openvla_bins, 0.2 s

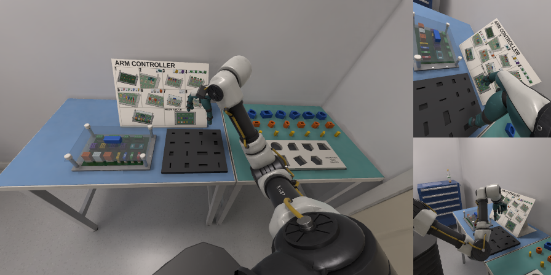R -26 -88 602, -8 67 74, -70 -56 43, 90, tips 15 -6 124, 24 99 126, 7 99 125, -10 40 66, -21 39 60. Base. Head -36 40. Camera 574, 9 -68 -73

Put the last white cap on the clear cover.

141 128 126 127 129 130 238 128 128 128 128 128 128 128 128 128 128 128 128 128 128 128 128 128 128 128 128
